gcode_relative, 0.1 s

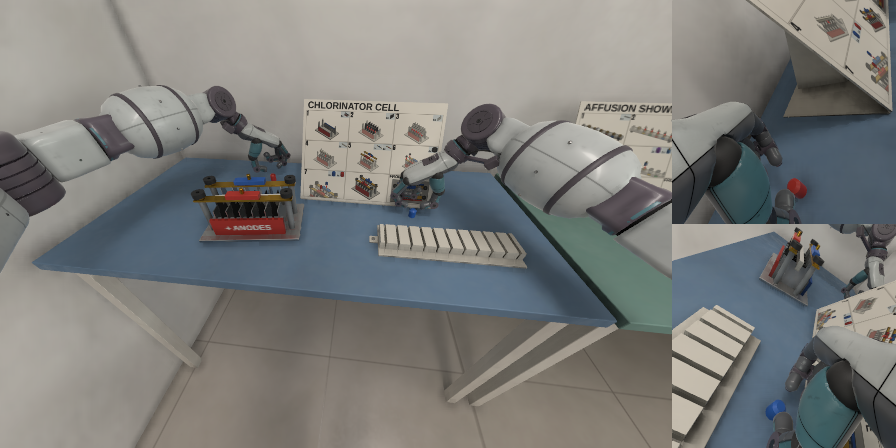R 833 17 30, 1 0 -100, -20 98 0, 17, tips 24 32 134, 25 84 135, 8 54 93. L 865 523 39, 0 0 -100, -81 59 0, 19, tips 24 -31 133, 25 -86 135, 9 -54 93. Camera 256 31 419, 71 28 -65, 37 -93 0

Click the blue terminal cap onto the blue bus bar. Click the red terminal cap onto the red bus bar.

T1 G91 G1 X-0.2 Y0.1 Z-1.1 A0.3 B0.7 C0.5 S17.1
T2 G91 G1 X-0.9 Y-0.4 Z-1.2
